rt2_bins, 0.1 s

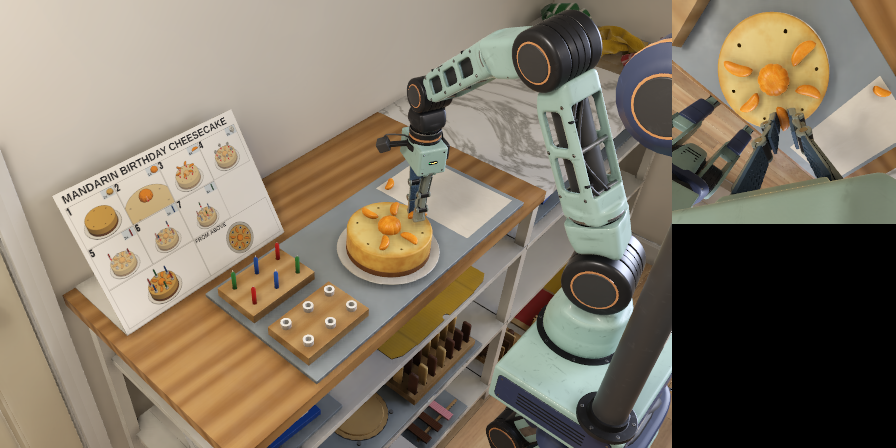R 451 -90 113, 0 0 -100, 87 -50 0, 17. Base. Camera -165 855 1016, 51 -57 -65, -74 -67 1

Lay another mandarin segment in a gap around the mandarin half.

0 128 129 124 128 128 129 234 128 128 128
